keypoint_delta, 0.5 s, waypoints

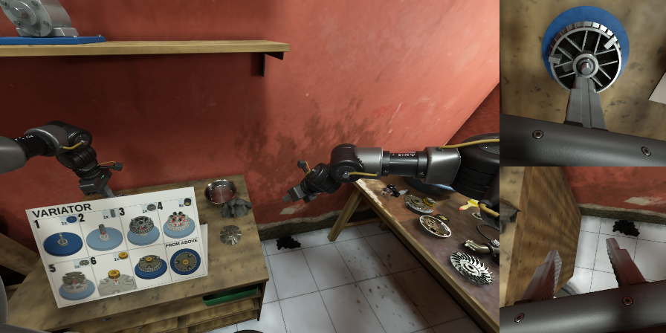R 171 519 453, -26 87 43, 86 0 51, 55. L -574 528 455, 0 100 1, 22 1 -97, 0. Base. Camera 622, 0 63 78, 100 0 0

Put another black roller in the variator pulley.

R500500500 L692504554501499494499500503 B500500500
